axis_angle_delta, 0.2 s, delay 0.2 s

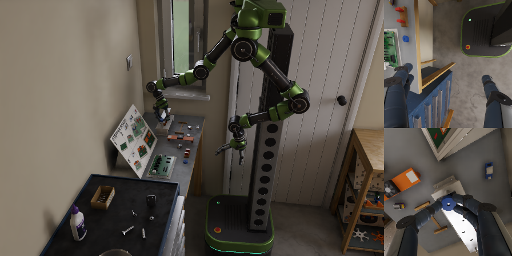R 564 -214 921, 3 -2 -100, 90 -43 4, 19, tips 0 -19 144, 12 17 146, -12 17 146. L 115 202 926, 38 -11 -92, -92 8 -39, 126, tips 0 75 145, 12 -74 147, -12 -74 147. Base. Camera 201 1791 2083, 7 -85 -52, -100 -8 0

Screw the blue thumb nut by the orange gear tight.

right position: 0.0 -0.1 0.0; rotation: -0.01 -0.05 -1.00 10.4; gripper: 0.2; thumb: 0.0 2.2 -1.0; index: 0.0 -1.8 -0.7; middle: 0.0 -1.8 -0.8
left position: 0.0 0.0 0.0; rotation: 0.59 -0.81 -0.02 0.1
base: 0.0 0.0 0.0
